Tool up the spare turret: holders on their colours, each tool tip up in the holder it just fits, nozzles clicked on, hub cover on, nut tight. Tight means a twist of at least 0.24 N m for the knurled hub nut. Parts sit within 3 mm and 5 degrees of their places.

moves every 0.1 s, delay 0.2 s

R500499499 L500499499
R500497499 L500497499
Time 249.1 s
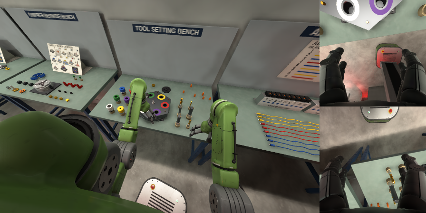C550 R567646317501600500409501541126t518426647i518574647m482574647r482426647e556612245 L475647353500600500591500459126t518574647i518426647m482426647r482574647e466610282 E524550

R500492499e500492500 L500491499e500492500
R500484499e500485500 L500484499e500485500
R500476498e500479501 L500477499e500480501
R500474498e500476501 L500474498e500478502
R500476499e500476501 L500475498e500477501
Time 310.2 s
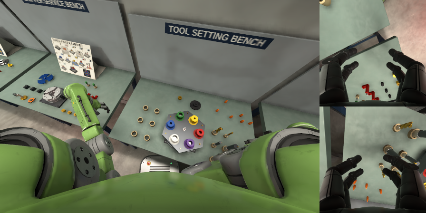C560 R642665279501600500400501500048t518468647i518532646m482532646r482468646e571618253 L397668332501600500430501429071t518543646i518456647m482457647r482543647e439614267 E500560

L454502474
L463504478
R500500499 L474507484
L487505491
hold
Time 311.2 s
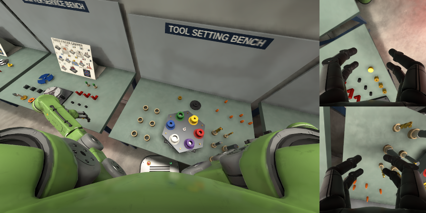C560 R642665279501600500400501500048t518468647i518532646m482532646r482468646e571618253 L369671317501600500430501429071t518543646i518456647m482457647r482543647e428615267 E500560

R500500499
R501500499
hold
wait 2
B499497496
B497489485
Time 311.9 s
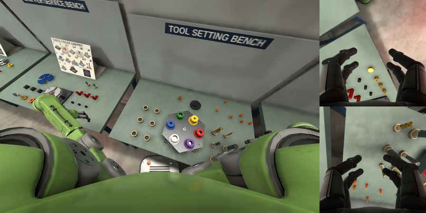C560 R642665279501600500400501500048t518468647i518532646m482532646r482468646e571618253 L369671317500600500430501429071t518543646i518456647m482457647r482543647e428615267 E500560

B494477469
B490466454
L507495498 B487457443
B485451435
B485449432
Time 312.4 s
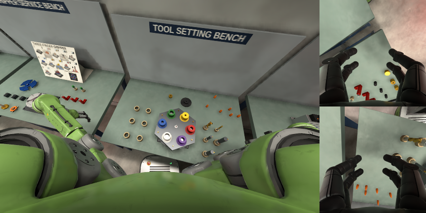C560 R644664278501600500400501500048t518468647i518532646m482532646r482468646e574618252 L370671317501600500430501429071t518543646i518457647m482457647r482543647e431615266 E500560

B485450433
B486455439
B488461447
B491471460
B495483476
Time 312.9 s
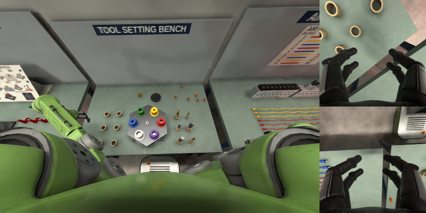C560 R641665278500600500400500500048t518468647i518532646m482532646r482468646e567618255 L368670317500600500430500429071t518543646i518456647m482457647r482543647e423615266 E500560

hold
hold
hold
hold
hold
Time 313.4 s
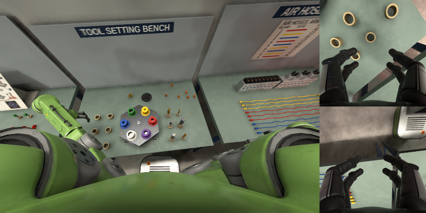C560 R642664279501600500400501500048t518468647i518532646m482532646r482468646e571618253 L368671317501600500430500429071t518543646i518457647m482457647r482543647e427615267 E500560

hold
hold
hold
hold
hold
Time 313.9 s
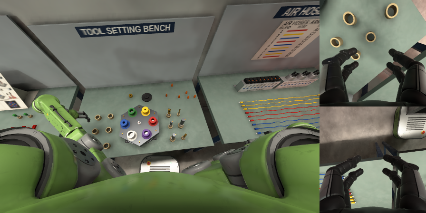C560 R642665279501600500400501500048t518468647i518532646m482532646r482468646e571618253 L368670318500600500430500429071t518543646i518456647m482457647r482543647e427615267 E500560

R496494510500499500500t500496500i500504500m500504500r500496500
R494491522t500494500i500506500m500506500r500494500
R490493535500498500500
R485496545500497500500
R480498549501496500500
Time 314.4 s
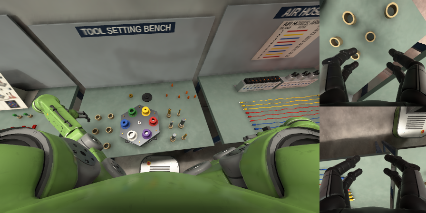C560 R640662288501600499400501498057t518463647i518536646m482536646r482464646e572617256 L369671318501600500430501429071t518543646i518457647m482457647r482543647e428615267 E500560

R478498549501496500500
R476499548501496500500
R474500548501496500500
R472501547501496501500
R470502545501496501500
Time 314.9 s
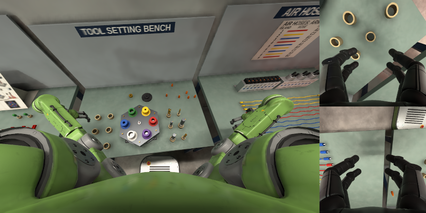C560 R627662315502600499400501490059t518462647i518537646m482537646r482463646e572618264 L369671317500600500430500429071t518543646i518457647m482457647r482543647e428615267 E500560

R466502543501497500500
R463501540501497500500
R460501534501496500500
R458501526501496501500
R454500519501496501500
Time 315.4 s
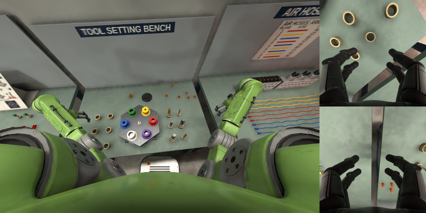C560 R608663338502600499401501483059t518462647i518537646m482537646r482463646e569618274 L369671317500600500430500429071t518543646i518457647m482457647r482543647e428615266 E500560

R451500512501497501500
R450500504501497500500
R449501497501496500500
R448501490500496501500
R448501483500496501500
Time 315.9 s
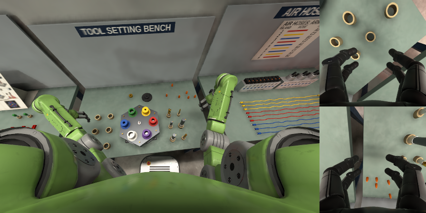C560 R584663344502600500403502477059t518462647i518537646m482537646r482463646e562620273 L369671317500600500430500429071t518543646i518456647m482457647r482543647e428615266 E500560

R449501478500496501500
R450501474500496501500e488501473
R453501471500496501500
R455503468499497502500
R457503465499497502500
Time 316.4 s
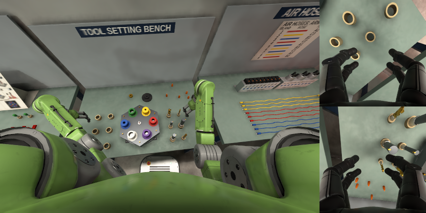C560 R553665332502600501405503470059t518462647i518537646m482537646r482463646e552624257 L369672317501600500430500429071t518543646i518457647m482457647r482543647e428615267 E500560

R459502463499496501500
R461502463499496501500
R464503464500496501500
R472506470500497501500
R482508478499498501500
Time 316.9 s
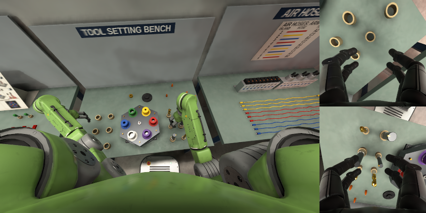C560 R530666313502600501407502463059t518462647i518537646m482537646r482463646e554627242 L369672317501600500430501429071t518543646i518457647m482457647r482543647e428615267 E500560

R491506488
hold
hold
hold
hold
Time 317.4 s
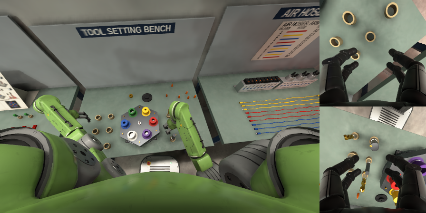C560 R525668308501600500408501461059t518462647i518537646m482537646r482463646e555628240 L369672317501600500430501429071t518543646i518457647m482457647r482543647e428615267 E500560

hold
hold
R502500499
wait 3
R496512500
R493526500
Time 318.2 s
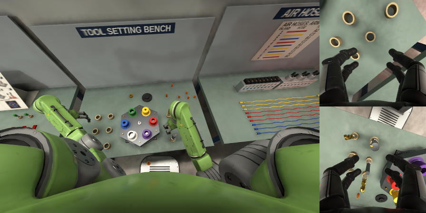C560 R525668308501600500408501462059t518462647i518537646m482537646r482463646e555628239 L369672317501600500430501429071t518543646i518457647m482457647r482543647e428615267 E500560

R495535500
R499538500
R500534499
R500527499
R500515498
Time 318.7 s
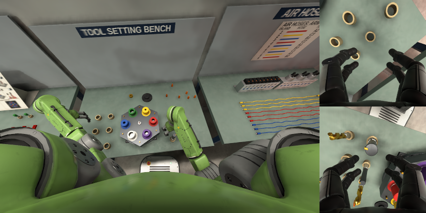C560 R523685308502600500408501461059t518462647i518537646m482537646r482463646e556635239 L369672317501600500430501429071t518543646i518457647m482457647r482543647e428615267 E500560

hold
hold
hold
R502501501t500503500i500497500m500497500r500503500
R503502501t500508500i500492500m500492500r500508500
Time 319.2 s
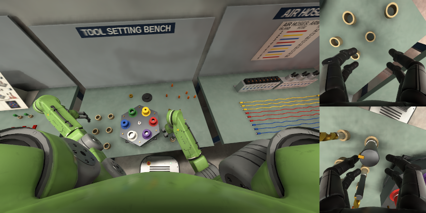C560 R523690308501600500408501461059t518462647i518537646m482537646r482463646e556637239 L369672317501600500430501429071t518543646i518457647m482457647r482543647e428615267 E500560

R503501500t500512500i500488500m500488500r500512500
Rt500512500i500488500m500488500r500512500
Rt500512500i500488500m500488500r500512500
Rt500512500i500488500m500488500r500512500
Rt500512500i500488500m500488500r500512500
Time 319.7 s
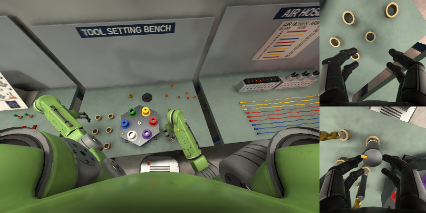C560 R523691309501600500408501462035t518475647i518526646m482526646r482474646e556637238 L369672317501600500430501429071t518543646i518457647m482457647r482543647e428615267 E500560

Rt500503500i500497500m500497500r500503500
Rt500506498i500491497m500491497r500509497
Rt500502500i500498500m500498500r500502500
Rt500504500i500496500m500496500r500504500
Rt500500501i500500501m500500501r500500501
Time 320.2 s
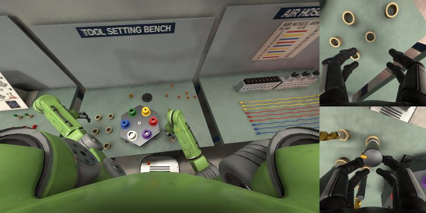C560 R523691309501600500408501461013t518486646i518515646m482515646r482485646e556637238 L369672317501600500430501429071t518543646i518457647m482457647r482543647e428615267 E500560

Rt500507497i500490496m500490496r500510496
Rt500501500i500498500m500498500r500502500
Rt500505498i500493497m500493497r500507497
Rt500498501i500503502m500503502r500497502
Rt500503499i500496499m500496499r500504499
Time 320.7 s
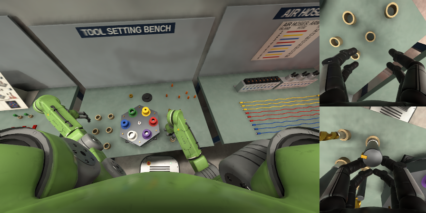C560 R523691309501600500408501461000t518492646i518508646m482508646r482492646e556637239 L369672317501600500430501429071t518543646i518457647m482457647r482543647e428615267 E500560

Rt500498501i500503502m500503502r500497502
Rt500498501
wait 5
R501496499t500494500i500506500m500506500r500494500
R501492499t500488500i500512500m500512500r500488500
R501490499t500484500i500517500m500516500r500484500
R501487500t500482500i500519500m500518500r500482500
R501479500t500485500i500517500m500517500r500483500
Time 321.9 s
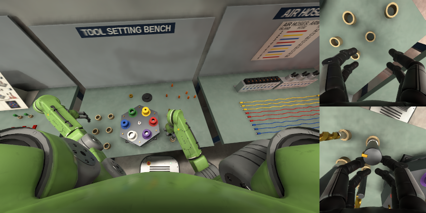C560 R523689308501600500408501462013t518485646i518514646m482514646r482486646e556636239 L369672317501600500430501429071t518543646i518457647m482457647r482543647e428615267 E500560

R501471499
R501469499m500506500r500494500
R500471499
R500483499
R501495499
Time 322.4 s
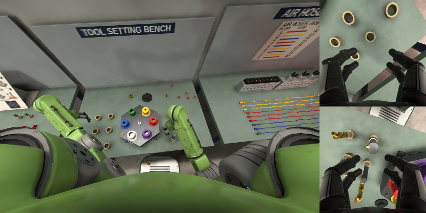C560 R524677309501600501408501462054t518465646i518535646m482535647r482465647e555633240 L369672317501600500430501429071t518543646i518457647m482457647r482543647e428615267 E500560

hold
hold
R500500499i500499500m500499500r500501500
Rt500507499i500490498m500489498r500511498
Rt500502500i500498500m500498500r500502500
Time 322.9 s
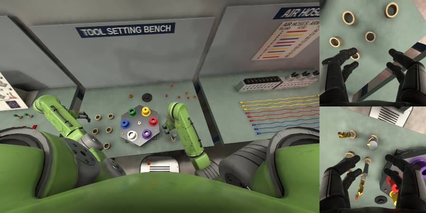C560 R523673309501600500408501462055t518464646i518536646m482535647r482465647e555631241 L369672317501600500430501429071t518543646i518457647m482457647r482543647e428615267 E500560

Rt500506499i500492499m500492499r500508499
Rt500500501i500502501m500502501r500498501
Ri500501501
R501501498
R503510497t500499500m500502500r500498500
R505520497
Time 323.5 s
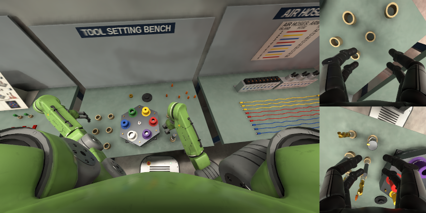C560 R523673309501600500408501462047t518468647i518532647m482531647r482469647e555631241 L369672317501600500430501429071t518543646i518457647m482457647r482543647e428615267 E500560

R505527497
R503530498
R502528498
R501522498
R500512499
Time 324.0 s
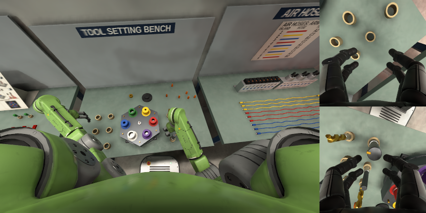C560 R525686308501600500408501461048t518468647i518532647m482532646r482468646e556635238 L369672317501600500430501429071t518543646i518457647m482457647r482543647e428615267 E500560

R500503499
hold
hold
R501500500t500503500i500497500m500497500r500503500
R501501501t500508500i500491500m500492500r500508500
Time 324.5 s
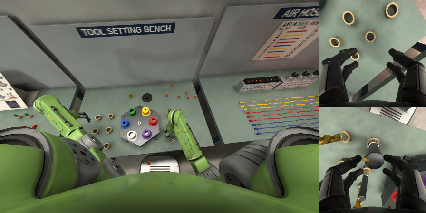C560 R524690308501600500408501462048t518468647i518532647m482532646r482468646e556637237 L369672317501600500430501429071t518543646i518457647m482457647r482543647e428615267 E500560

R501501500t500512500i500488500m500488500r500512500
Rt500512500i500488500m500488500r500512500
Rt500512500i500488500m500488500r500512500
Rt500511500i500489500m500488500r500512500
Rt500505498i500492497m500492497r500508497
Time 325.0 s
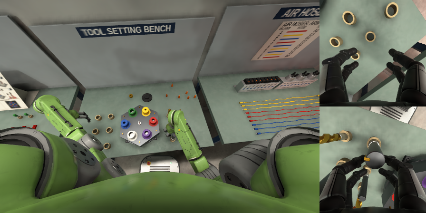C560 R524691308501600500408501461023t518481647i518520647m482520647r482480647e556637238 L369672317501600500430501429071t518543646i518457647m482457647r482543647e428615267 E500560

Rt500501500i500498500m500499500r500501500
Rt500501500i500498500m500499500r500501500
Rt500509497i500488496m500488496r500512496
Rt500501501i500499501m500499501r500501501
Rt500503499i500495498m500496498r500504498
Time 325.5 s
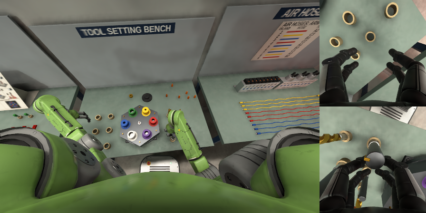C560 R524691308501600500408501461007t518488646i518511646m482512646r482488646e556637238 L369672317501600500430501429071t518543646i518457647m482457647r482543647e428615267 E500560

Rt500498502i500504502m500503502r500497502
hold
hold
hold
hold
hold
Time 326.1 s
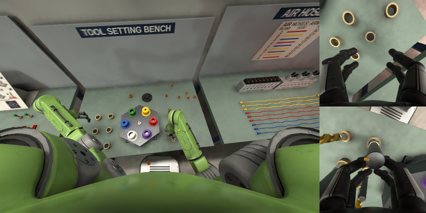C560 R524691308501600500408501461003t518490647i518510647m482510646r482490646e556637238 L369672317501600500430501429071t518543646i518457647m482457647r482543647e428615267 E500560

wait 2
R501496499t500495500i500505500m500505500r500495500
R501492499t500489500i500511500m500511500r500489500
R501489499t500484500i500516500m500516500r500484500
R500486499t500482499i500518500m500518500r500482500
R500478500t500484499i500517500m500518500r500482500
R501470500i500512500m500512500r500488500
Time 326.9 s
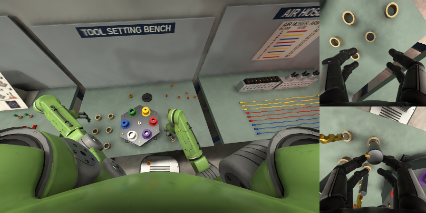C560 R525687308501600500408501461028t518477647i518521647m482521646r482479646e556636238 L369672317501600500430501429071t518543646i518457647m482457647r482543647e428615267 E500560

R501468499t500495500
R500471500
R500483500
R501495499
hold
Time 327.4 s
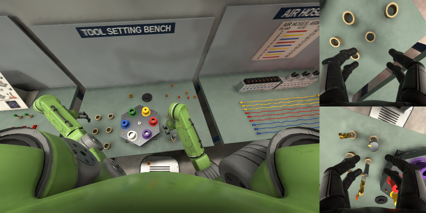C560 R524672308501600501408501462055t518464646i518536647m482535646r482465646e555631240 L369672317501600500430501429071t518543646i518457647m482457647r482543647e428615267 E500560

hold
Rt500503500i500497500m500497500r500503500
R501499498i500495500m500495500r500505500
Rt500511498i500483497m500483497r500517497
Rt500502500i500497500m500497500r500503500
Ri500502500m500502500r500498500
hold
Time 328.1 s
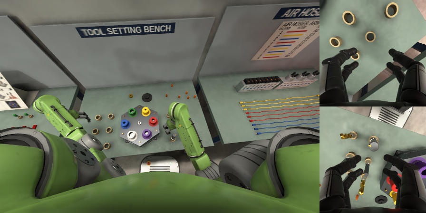C560 R524672308501600500408501461039t518471646i518526646m482526645r482474645e555631240 L369672317501600500430501429071t518543646i518457647m482457647r482543647e428615267 E500560

R500501499500500501500m500504501r500496501
R499510499e501503498
R498521498e502506496
R499529497
R501532498
